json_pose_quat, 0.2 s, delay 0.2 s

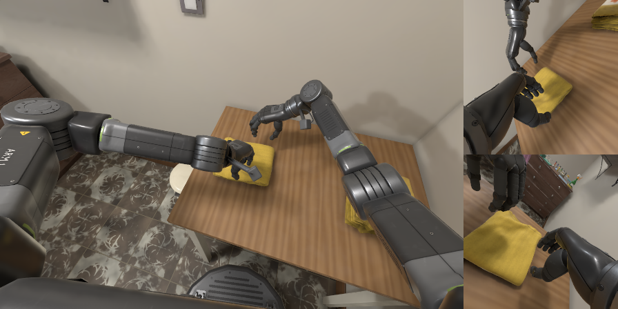R 588 -46 98, 2 12 -99, 11 99 12, 46, tips 15 16 124, 21 77 125, 4 77 125, -13 78 122, -27 80 109. L 423 18 113, 3 -6 -100, -90 43 -5, 46, tips 15 -16 124, 21 -78 125, 4 -77 125, -13 -78 122, -28 -80 109. Base. Camera 73 9 645, 60 7 -80, 12 -99 0
{"right": {"position": [0.588, -0.046, 0.098], "rotation": [0.005, 0.055, 0.997, 0.059], "gripper": 0.046, "thumb": [0.015, 0.016, 0.124], "index": [0.021, 0.077, 0.125], "middle": [0.004, 0.077, 0.125], "ring": [-0.013, 0.078, 0.122], "little": [-0.027, 0.080, 0.109]}, "left": {"position": [0.423, 0.018, 0.113], "rotation": [0.004, 0.534, -0.845, 0.033], "gripper": 0.046, "thumb": [0.015, -0.016, 0.124], "index": [0.021, -0.078, 0.125], "middle": [0.004, -0.077, 0.125], "ring": [-0.013, -0.078, 0.122], "little": [-0.028, -0.080, 0.109]}, "base": [0.000, 0.000, 0.000]}

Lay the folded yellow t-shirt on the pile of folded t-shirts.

{"right": {"position": [0.586, -0.058, 0.093], "rotation": [0.003, 0.045, 0.997, 0.064], "gripper": 0.047, "index": [0.021, 0.078, 0.125], "middle": [0.004, 0.078, 0.125]}, "left": {"position": [0.420, -0.002, 0.110], "rotation": [-0.004, 0.639, -0.767, 0.050], "gripper": 0.047, "index": [0.021, -0.077, 0.125], "middle": [0.004, -0.078, 0.125]}}
